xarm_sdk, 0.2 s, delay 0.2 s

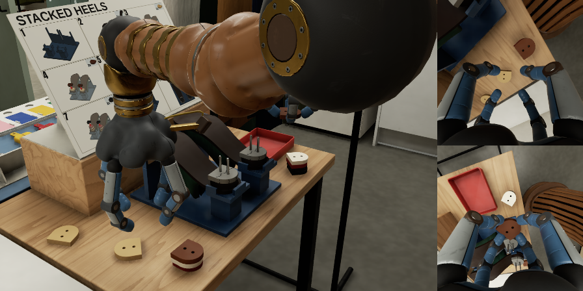R 373 -373 170, 0 1 -100, -41 91 1, 44, tips 0 -31 178, 31 1 179, -1 32 179, -31 1 178. L 484 18 102, 0 1 -100, -100 -1 0, 67, tips 0 43 179, 43 0 179, 1 -43 179, -43 0 179. Camera 59 504 529, 45 -78 -44, -87 -49 -1
right.set_servo_cartesian([372.8, -373.1, 170.4, 179.7, 0.1, -156.0])
right.set_gripper_position(192)
right.move_thumb(0.0, -31.4, 178.5)
right.move_index(31.5, 1.5, 178.6)
right.move_middle(-0.5, 32.4, 178.7)
right.move_ring(-30.7, 0.8, 178.5)
left.set_servo_cartesian([484.5, 18.4, 102.4, 179.8, 0.3, -89.7])
left.set_gripper_position(290)
left.move_thumb(0.0, 43.2, 179.0)
left.move_index(43.0, 0.3, 179.3)
left.move_middle(0.6, -43.1, 178.7)
left.move_ring(-43.0, -0.4, 178.9)

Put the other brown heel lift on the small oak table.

right.set_servo_cartesian([361.4, -405.4, 124.3, 180.3, -0.4, -144.5])
right.set_gripper_position(129)
right.move_thumb(0.0, -21.1, 173.9)
right.move_index(18.6, 1.6, 173.4)
right.move_middle(-1.2, 18.9, 172.6)
right.move_ring(-18.4, 1.3, 173.3)
left.set_servo_cartesian([499.0, 22.6, 93.6, 179.8, 0.1, -105.6])
left.set_gripper_position(293)
left.move_thumb(0.0, 43.3, 179.0)
left.move_index(42.8, 0.3, 179.3)
left.move_middle(0.6, -43.8, 178.6)
left.move_ring(-42.3, -0.4, 178.8)
